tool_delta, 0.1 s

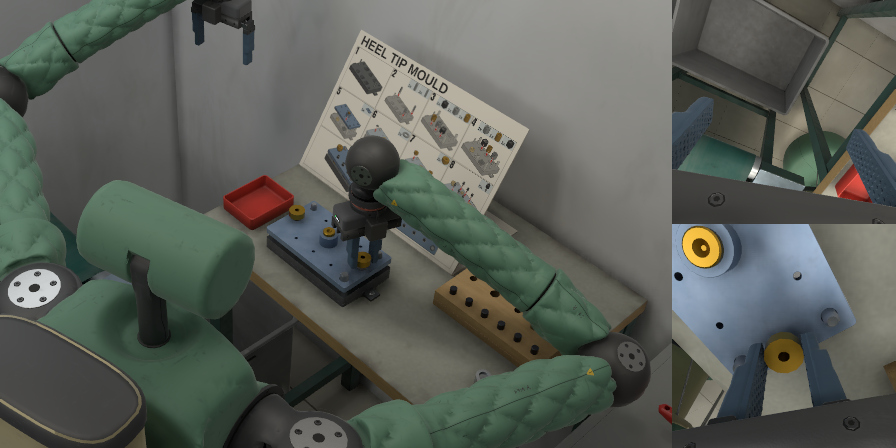R 118 1210 1282, 0 100 -2, 91 1 41, 29. L -164 1093 1756, 0 100 0, 84 0 -54, 110. Camera 1283, 4 66 75, 100 -6 0

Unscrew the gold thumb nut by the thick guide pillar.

R500500500500500500516 L500500500500500500500
